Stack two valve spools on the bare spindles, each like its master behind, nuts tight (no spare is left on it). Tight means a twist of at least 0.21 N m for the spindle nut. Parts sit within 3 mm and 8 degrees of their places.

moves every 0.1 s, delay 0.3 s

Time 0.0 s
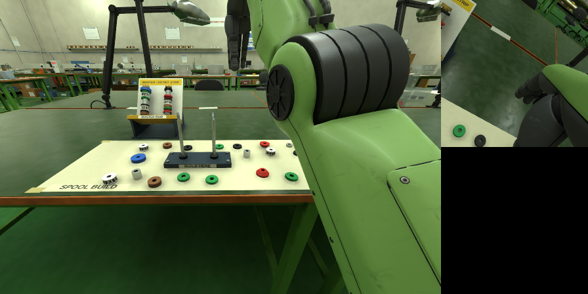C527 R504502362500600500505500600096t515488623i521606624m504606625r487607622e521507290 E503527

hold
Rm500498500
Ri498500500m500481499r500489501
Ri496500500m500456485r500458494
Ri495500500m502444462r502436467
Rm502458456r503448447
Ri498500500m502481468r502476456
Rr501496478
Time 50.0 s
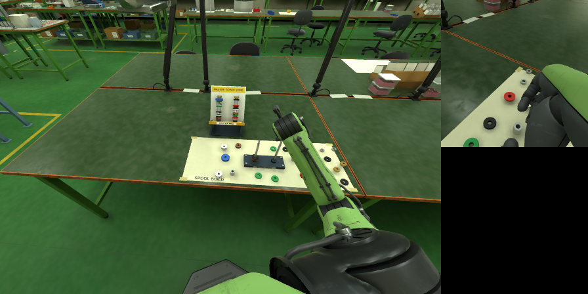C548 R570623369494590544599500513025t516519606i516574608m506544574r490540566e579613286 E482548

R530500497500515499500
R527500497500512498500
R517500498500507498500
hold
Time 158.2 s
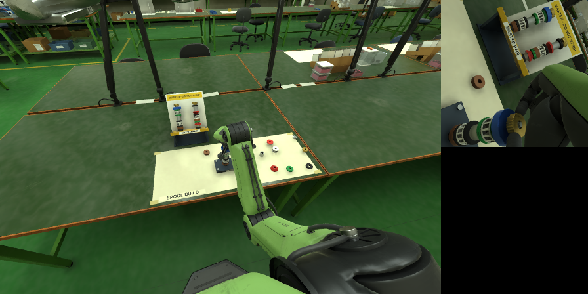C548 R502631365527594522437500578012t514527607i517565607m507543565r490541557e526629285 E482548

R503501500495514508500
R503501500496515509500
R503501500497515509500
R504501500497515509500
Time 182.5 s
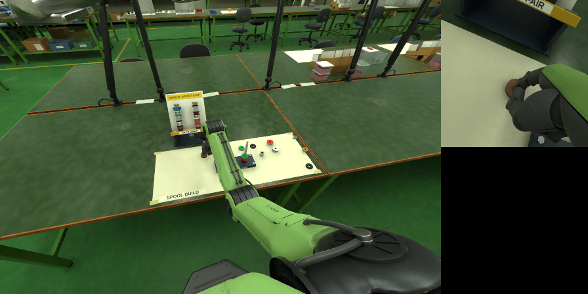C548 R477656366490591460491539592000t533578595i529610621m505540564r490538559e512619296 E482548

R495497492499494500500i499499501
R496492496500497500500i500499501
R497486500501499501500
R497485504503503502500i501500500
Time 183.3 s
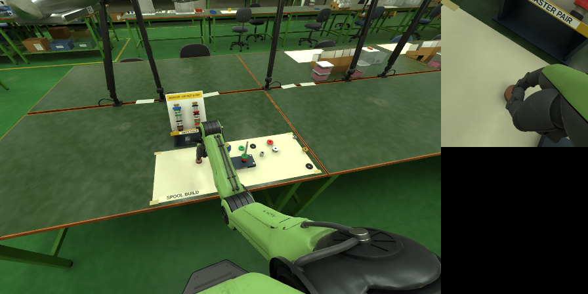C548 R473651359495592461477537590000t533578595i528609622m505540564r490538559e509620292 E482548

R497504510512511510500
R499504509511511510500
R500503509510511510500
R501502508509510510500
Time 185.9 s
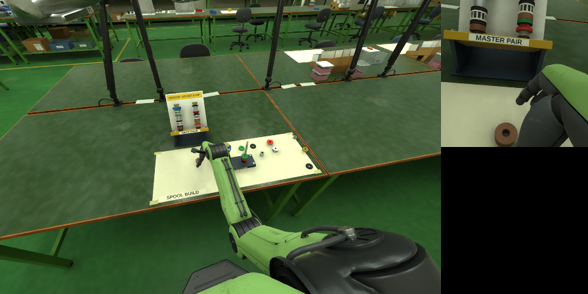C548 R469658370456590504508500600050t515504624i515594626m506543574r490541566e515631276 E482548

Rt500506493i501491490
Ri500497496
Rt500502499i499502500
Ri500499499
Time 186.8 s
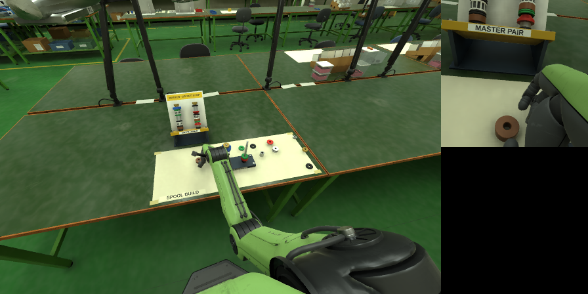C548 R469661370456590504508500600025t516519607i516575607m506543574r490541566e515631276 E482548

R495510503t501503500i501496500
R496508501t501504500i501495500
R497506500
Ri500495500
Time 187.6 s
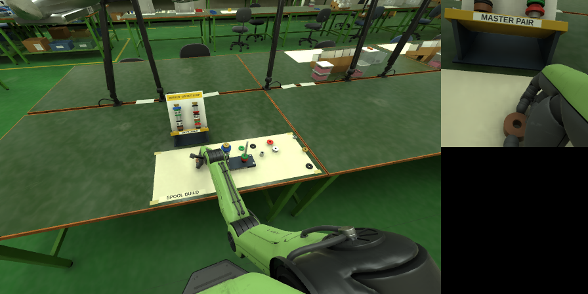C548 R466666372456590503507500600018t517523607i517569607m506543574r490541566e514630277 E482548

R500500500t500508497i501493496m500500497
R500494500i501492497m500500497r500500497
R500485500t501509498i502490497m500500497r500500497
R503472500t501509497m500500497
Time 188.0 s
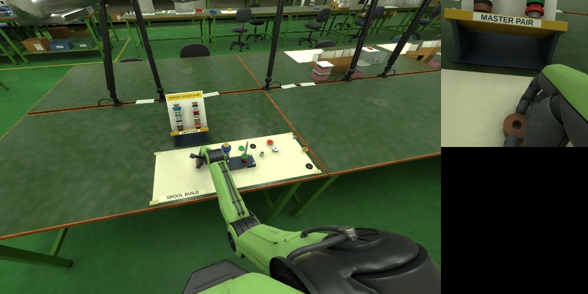C548 R466666372456590503507500600017t517524606i517567607m506543574r490541566e514630277 E482548

R507462500m500500497r500500497
R512456500500502500500m500500497r500500497
R515454499500503500500
R516452498500503500500m500500497r500501497
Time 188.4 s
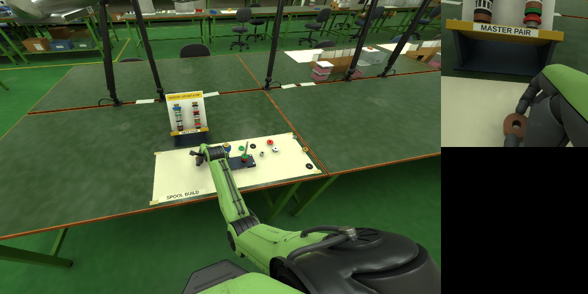C548 R467657372456590504507499600016t517525607i518567608m506544569r490541561e514630278 E482548

R518451498500504500500
R524456498500506500500m500500497r500501498
R530464497499508500500
R539475496499512500500m500501498r500501499
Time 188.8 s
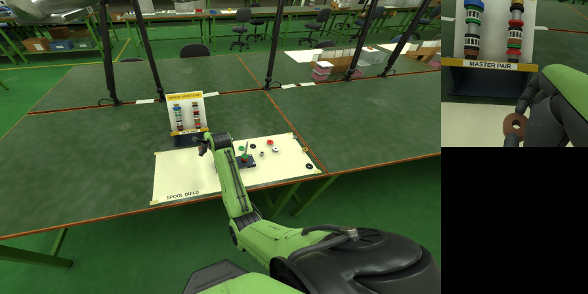C548 R474637372456590506511499599016t517525607i518567608m506544566r490541558e516628283 E482548

R545487494500514500500
R549496493500516500500
R551500494500517500500
R550500495499517500500
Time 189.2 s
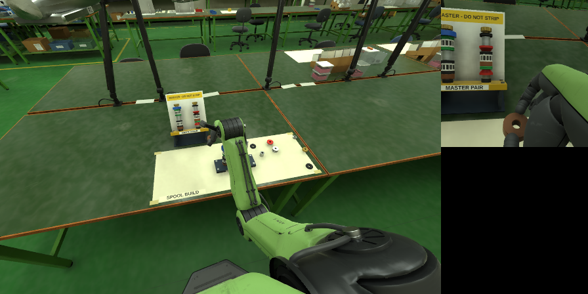C548 R487624371457590511524499597016t517525607i518567608m506544563r490542556e522627287 E482548

R547499495499517500500
R545500495500517500500
R543501495500516499500
R534500496500513499500
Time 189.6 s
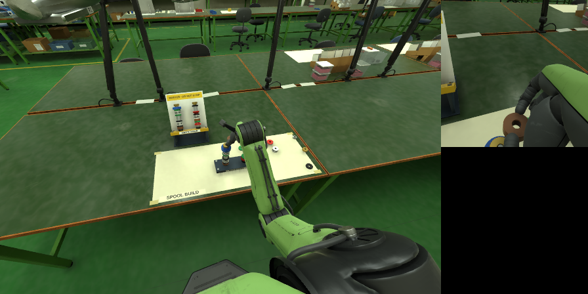C548 R508623368461590521547499588016t517525607i518567608m506545563r490543556e539629285 E482548

R524500497500510500500
R513500498
hold
hold
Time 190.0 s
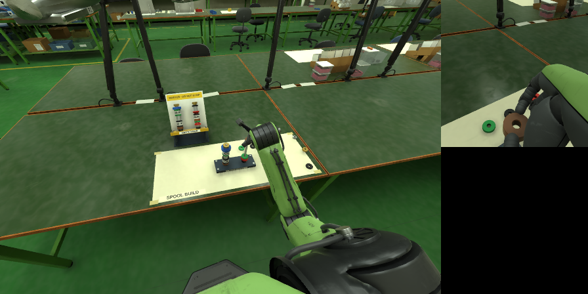C548 R526623367467590530566499575016t517525607i518567608m506545563r490543556e555627283 E482548

R500500500499500500500
hold
R500500500500500500500
R499500501
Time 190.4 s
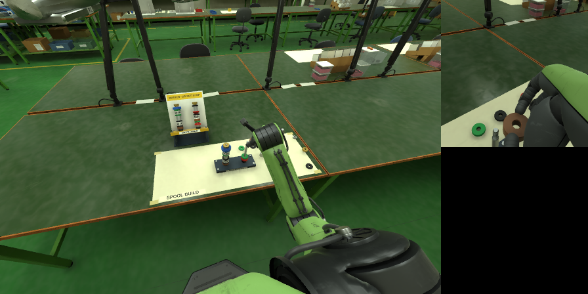C548 R529623366469590532570499572016t517525607i518567608m506545563r490543556e558626283 E482548

R492502506500497500500
R486505511500494500500
R487508510500494500500
R493509506500496500500
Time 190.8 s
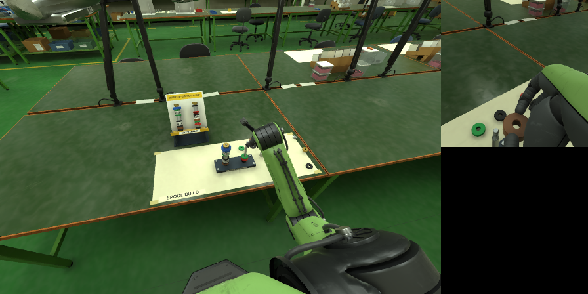C548 R528623367468590530569500573016t517525607i518567608m506545563r490543556e556627284 E482548

R497510502
R499511500500499500500
R500513499500499500500
R500516500501499500500
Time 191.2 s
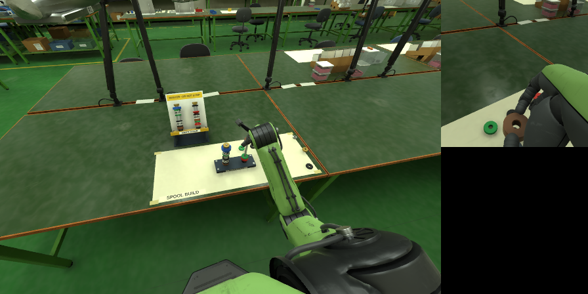C548 R524626370467590528564500577016t517525607i518567608m506545563r490543556e553627284 E482548

R499521500500498500500
R499526500500498500500
R499532500500497500500
R499536499500497500500
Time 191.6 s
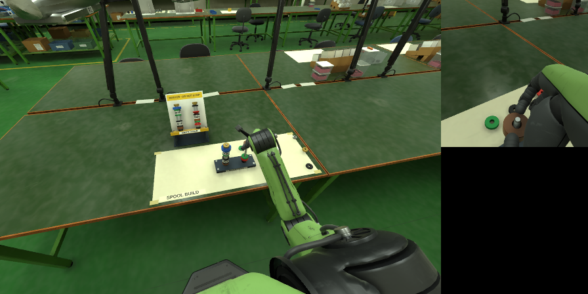C548 R524634370466590528562500578016t517525607i518568608m506545563r490543556e554629279 E482548

R500530500500497500500
R500521500t502506498i501492496
R500512500t500502499i500497499
R500505500t500499500i500501500
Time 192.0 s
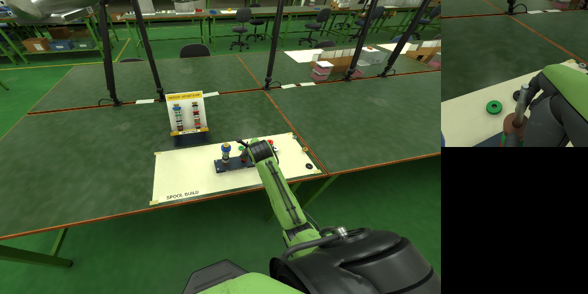C548 R524648370465590526559500581016t517525607i518568608m506545563r490543556e554632273 E482548

Rt499498500i500502500
Rt499496500i500503500
Rt499495501i500504500
Rt500495500i499506500m500499505r500498504
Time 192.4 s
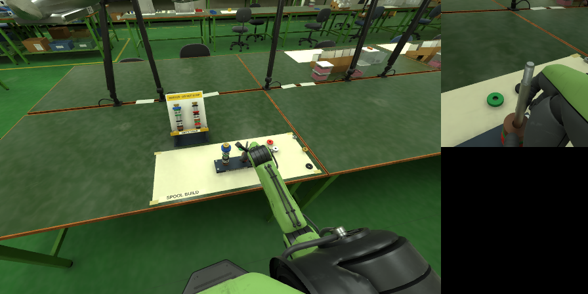C548 R524651370464590526558500581018t517524607i518569608m506545563r490543556e554632272 E482548

Rt500497500i499504500m500498507r500499505
R501499500m500498508r500500506
R506490495500502500500m500500506r500499506
R514480490500506500500m500501504r500499505
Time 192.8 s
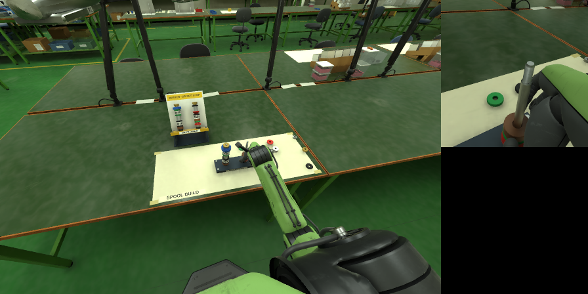C548 R524651370464590526558500581025t516519607i517575608m506543567r490541559e554632272 E482548

R527483495500511500500m500501503
R541494506500515500500
R547503517500516500500
R547506524500516500500
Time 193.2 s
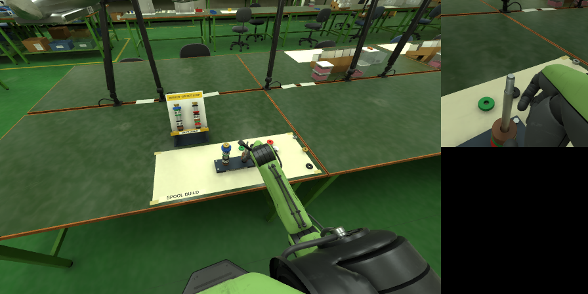C548 R529646368466590528563500577026t516519607i517575608m506543573r490540565e558631272 E482548

R547507526500516500500
R548507526500515500500
R547510525500513499500
R544514523500510500500t500501500i500499500
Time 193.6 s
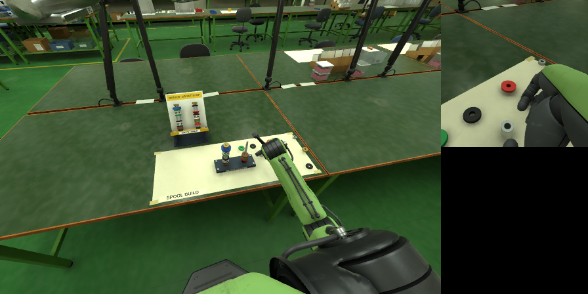C548 R551648377475590536582500558026t516519607i517575608m506543574r490540566e569624278 E482548

R532519515
R518522507
R508516502
hold
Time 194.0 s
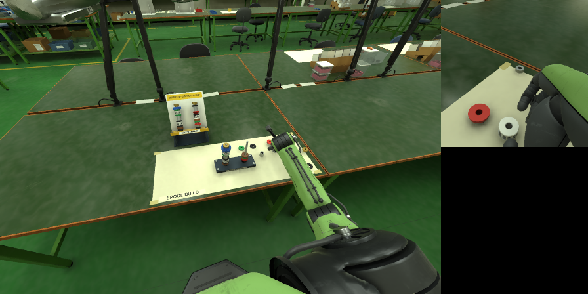C548 R568655387480590539589500545025t516519607i517574608m506543574r490540566e571620284 E482548

R501500499
hold
R500500500
R499504503500498500500
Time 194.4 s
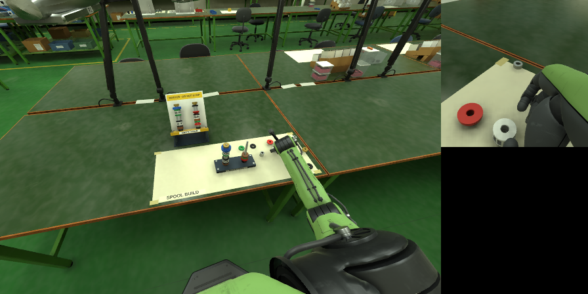C548 R570659388480590539589500545025t516519607i517574608m506543574r490540566e571620284 E482548

R497508506500497500500
R496510507500497500500
R497510506500497500500t500502500i500497500
R498508504500497500500t500504500i500494500
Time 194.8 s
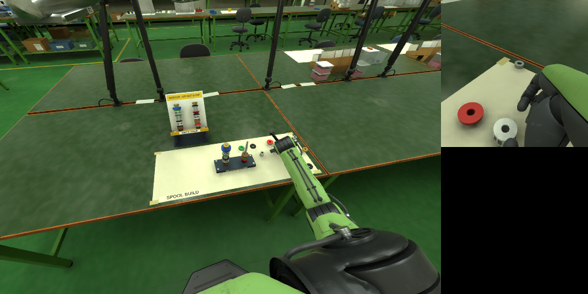C548 R570660389480590539588500547025t516519607i517574608m506543574r490540566e571620284 E482548

R499506502
R499503501i501494500
Rt501503500i501494500
R500500500t500501500i500499500
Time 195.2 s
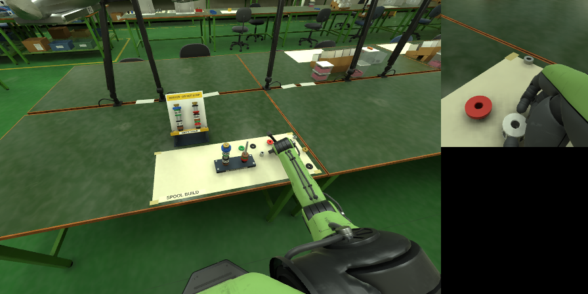C548 R569664391478590538586500551019t516522607i517569608m506543574r490540566e568621286 E482548

Rt500501499i500497498
Rt500505498i501494497m500500497r500500497
Rt501508497i502491496
R501495500m500500497r500500497
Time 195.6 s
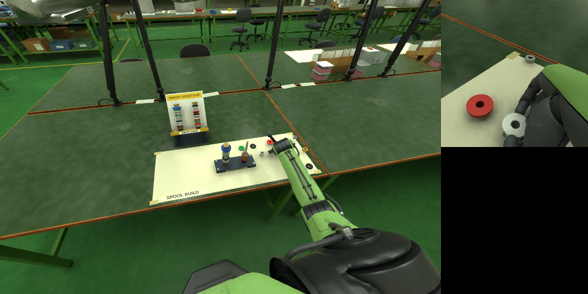C548 R569665391478590538586500551017t517523607i517567609m506543574r490540566e568621286 E482548

R500487500501502500500t501509497i502489496m500500497r500500497
R494477496m500500497
R485468490500501500500m500500497r500500497
R475465483499499499500m500500497r500501497
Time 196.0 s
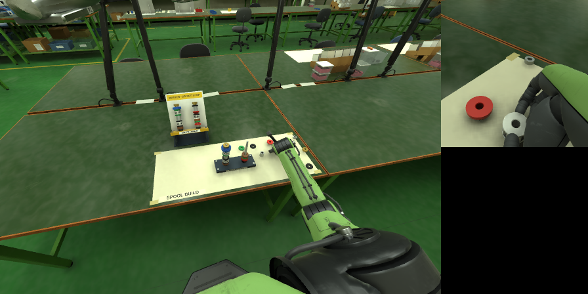C548 R569663391478590538586500550016t517525606i518566608m506544571r490541562e568620286 E482548

R467466478500496500500
R462468477500494500500m500500497r500501497
R461468478499493500500
R461468478499492500500
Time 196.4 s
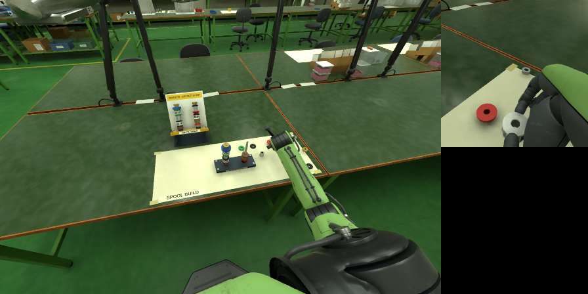C548 R561650386479590539586499550015t517525607i518567608m506544567r490541559e570621284 E482548

R462469478500491500500m500501498r500501499
R463469479500490500500
R463469481500490500500
R468474484499491501500
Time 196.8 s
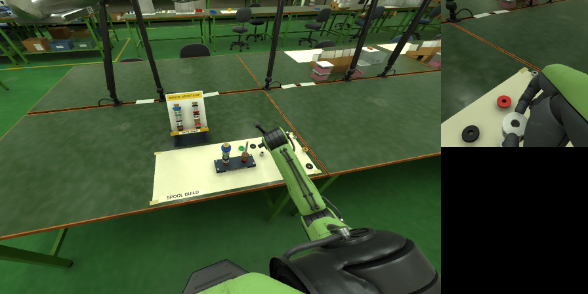C548 R546635376475590536581499559015t517525607i518567608m506544565r490542556e568623282 E482548

R475480487499493500500
R485488492500495500500
hold
hold
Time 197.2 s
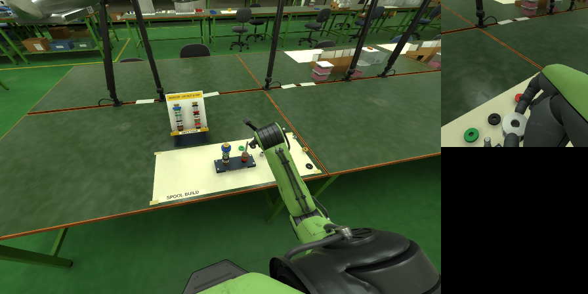C548 R531622367470590532571499570016t517525607i518567608m506545563r490543556e559626284 E482548

hold
hold
hold
R499500500
hold
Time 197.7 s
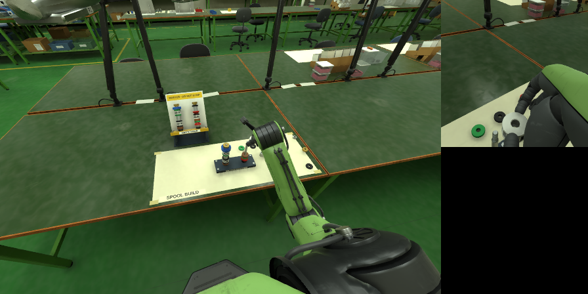C548 R529621366469590531570499572016t517525607i518567608m506545563r490543556e557626284 E482548

hold
R492503506500497500500
R486506511500494500500
R488508510500495500500
R494508505500497500500
R498509501
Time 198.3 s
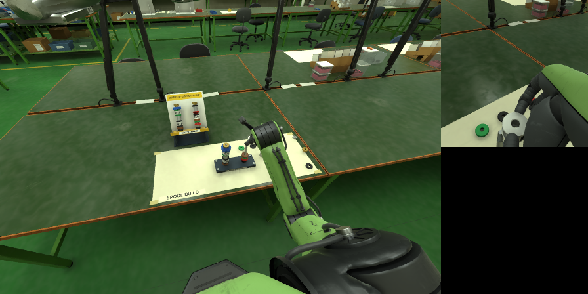C548 R527622368468590530567500574016t517525607i518567608m506545563r490543556e556626284 E482548

R499510500500499500500
R500512500
R500515500500499500500
R500518499
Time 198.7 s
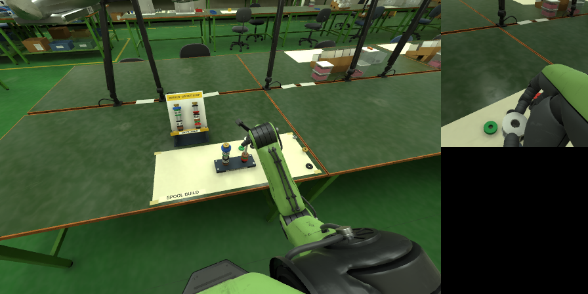C548 R524627370466590528564500577016t517525607i518567608m506545563r490543556e553628283 E482548

R500521499500498500500
R501530499500498500500
R501533499500497500500
R500527499
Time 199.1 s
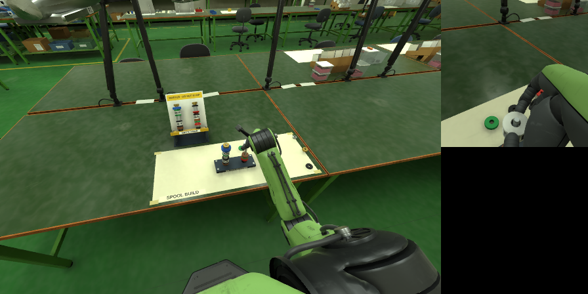C548 R524634370466590528562500578015t517526606i518567609m506545563r490543556e554629279 E482548

R500519500500498500500t500506498i501491496
R500511500t500502499i500497499
R500505500t500499500i500501500
Rt500498500i500502500
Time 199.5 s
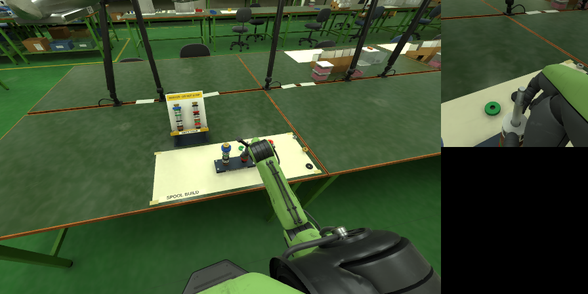C548 R524645370465590527560500580015t518525607i518567609m506545563r490543556e555631274 E482548

Rt499496501i500503500
Rt500495501i500504500
Rt499494499i499506499m500499505r500498504
Rt499498499i499504499m500500506r500497506
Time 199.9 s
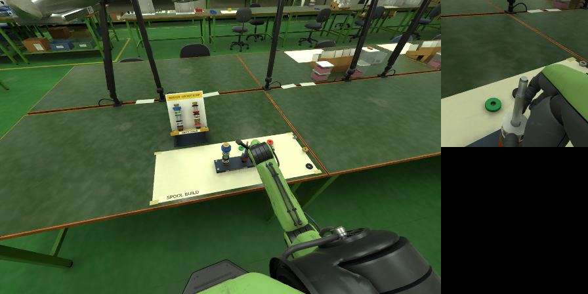C548 R525647370465590526559500581019t517523607i518569609m506545563r490543556e555631273 E482548

R500499500i499502499m500500506r500497507
R505490496500503500500t499500500i499501500m500500506r500499506
R513480490500506500500t500499500i500501500m500499505
R522483487499511500500r500501503
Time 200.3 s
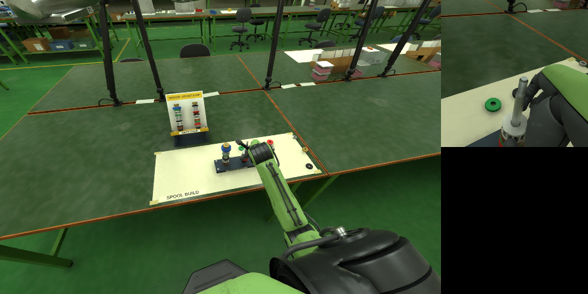C548 R525647370465590526559500581025t516519607i517574608m506544568r490540560e555631273 E482548

R529494488497515501500m500500502
R533503493496517502500
R533508497496517501500
R535510500496518501500
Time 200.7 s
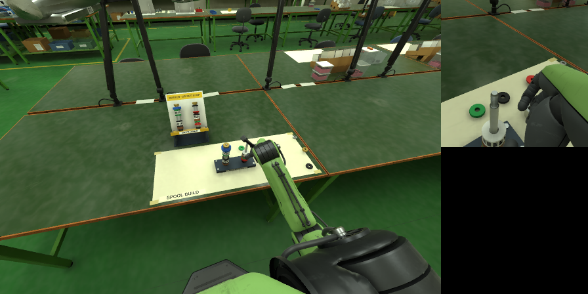C548 R534641365468590530571502570026t516518606i517575608m506543574r490540566e563629273 E482548

R538512502497518501500
R540514503498518500500
R543515503498518499500
R545515502499518499500
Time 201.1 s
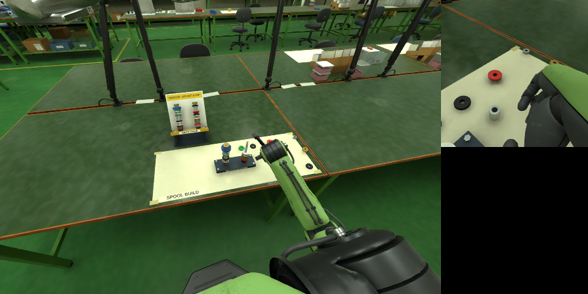C548 R549646365475591533587506549026t516518607i517575608m506544574r490540566e571625273 E482548

R545514501500518499500
R547513501501518498500
R549513501501518498500
R549512499501518498500
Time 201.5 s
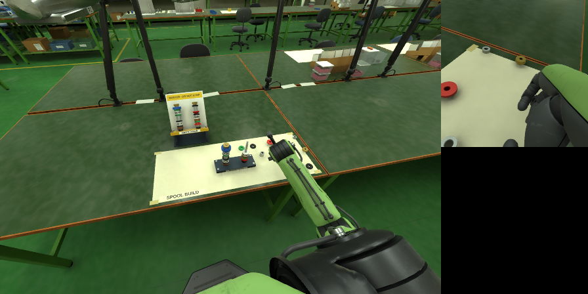C548 R568653366485592537597506523026t516518606i517575608m506544574r490540566e577621274 E482548

R548511495502518498500
R544509491502518497500
R541507488502518497500
R532505487501515497500
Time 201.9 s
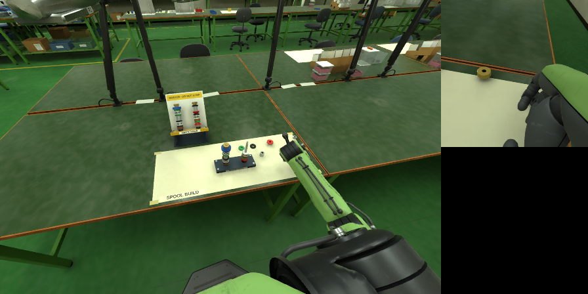C548 R590658366499591541600503496026t516518606i517575608m506544574r490540566e583617275 E482548

R522502489501511498500
R512500493501506499500
R505500497500502499500
hold
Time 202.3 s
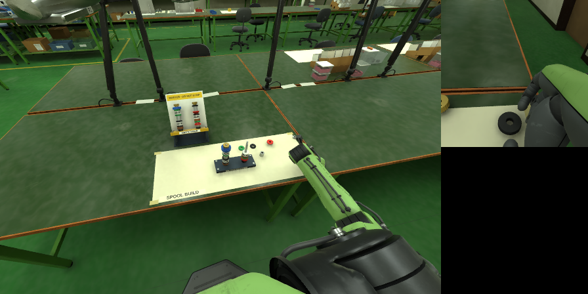C548 R603661362510590542597501476026t516518606i517575608m506544574r490540566e586614275 E482548

R499499500
R499499500
R501502502500498500500
R502506505500495500500
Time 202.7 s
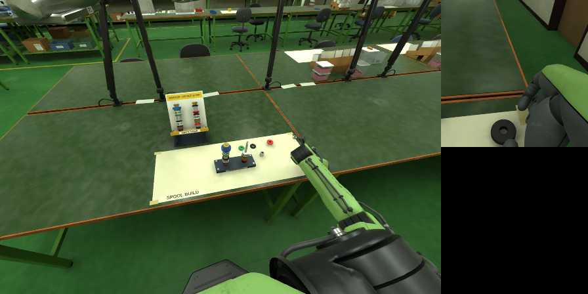C548 R605661361512590542596500472026t516518607i517575608m506544574r490540566e587614274 E482548

R502508506500494500500
R502507506500494500500
R502506505500495500500
R501506503500495500500t500503500i500497500
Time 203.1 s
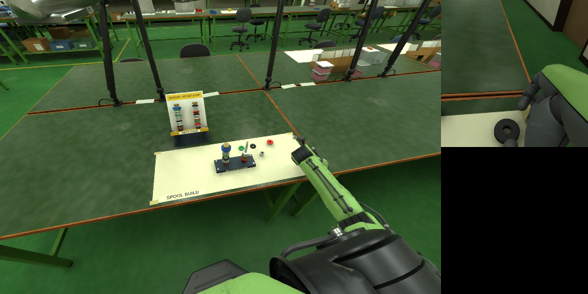C548 R606663362510590543597500477026t516518606i517575608m506544574r490540566e587614274 E482548

R500505502500496500500t500505500i500495500
R500504501500497500500i500495500
R500503501t501503500i501495500
Ri501495500
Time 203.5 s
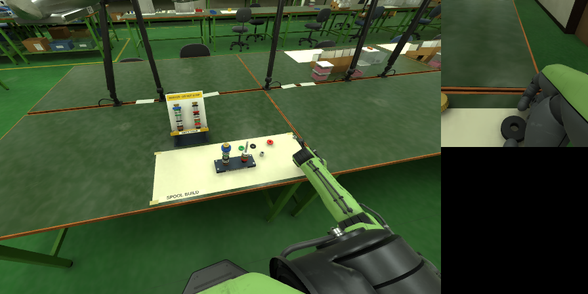C548 R606666364507590543599500484024t516519607i517574608m506544574r490540566e587614274 E482548

Ri501495500
Ri500499500
Rt500502499i500497498m500500499r500500499
Rt500506498i501494497m500500497r500500497
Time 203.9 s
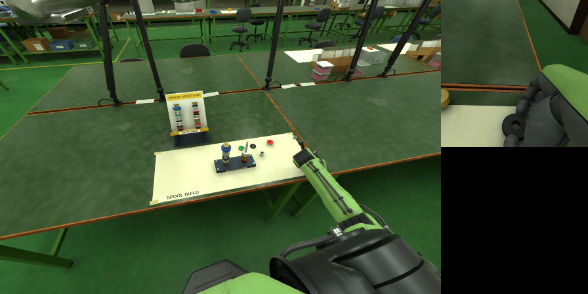C548 R606667364506590543599500486018t517523607i517568608m506544574r490540566e587614274 E482548

R500497500500501500500t500509497i501491496
R500493500500503500500t500508497m500500497r500500497
R497485500500506500500t500510496i501490496m500500497r500500497
R492477500500507500500i502489496m500500497
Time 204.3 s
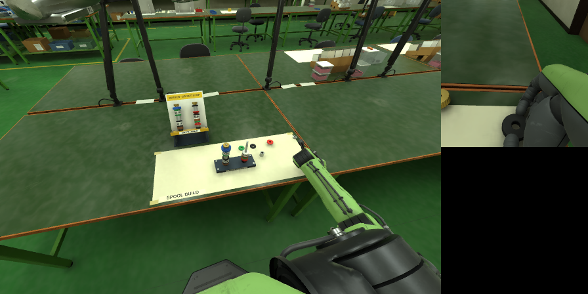C548 R606666364506590543599500486016t517524607i517567608m506544572r490540564e587614274 E482548

R478474500500500500500m500500497r500500497
R463474500500490500500
R457476500500484500500m500500497r500501497
R456478501500482500500
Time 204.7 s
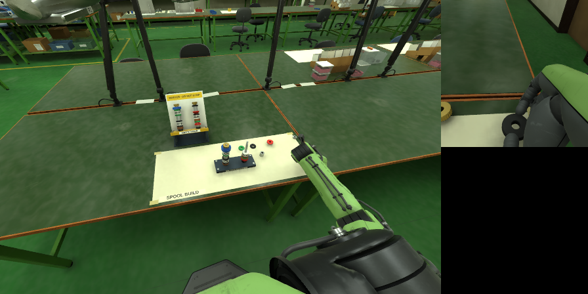C548 R604659364510590543598500479016t517525607i517567608m506544569r490540561e586614276 E482548

R456480502500482500500
R456481502500481500500m500500497r500501498
R455482502500481500500
R455482502500481500500
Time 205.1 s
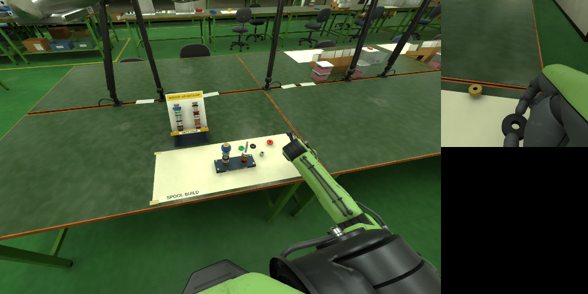C548 R583647365498590544600500506016t517525607i517567608m506544566r490541558e586615273 E482548

R455481503500482500500m500501499r500501499
R455480503500482500500
R454479503500482500500
R453478503500482500500
